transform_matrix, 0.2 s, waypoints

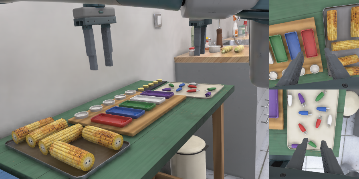R 426 -410 179, 8 -1 -100, -9 -100 0, 35. L 541 107 219, 0 1 -100, 3 100 1, 55. Base. Camera 23 654 321, 57 -78 -25, -82 -57 -10
right matrix: 0.993 -0.093 0.078 0.426 -0.093 -0.996 -0.011 -0.410 0.079 0.004 -0.997 0.179; gripper: 0.035
left matrix: -1.000 0.029 0.004 0.541 0.029 1.000 0.005 0.107 -0.004 0.005 -1.000 0.219; gripper: 0.055
base: 0.000 0.000 0.000

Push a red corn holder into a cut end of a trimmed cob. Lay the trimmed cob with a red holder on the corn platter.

right matrix: 0.957 -0.218 0.192 0.460 -0.214 -0.976 -0.046 -0.424 0.197 0.003 -0.980 0.099
left matrix: -1.000 -0.001 0.001 0.515 -0.001 1.000 0.002 0.162 -0.001 0.002 -1.000 0.119
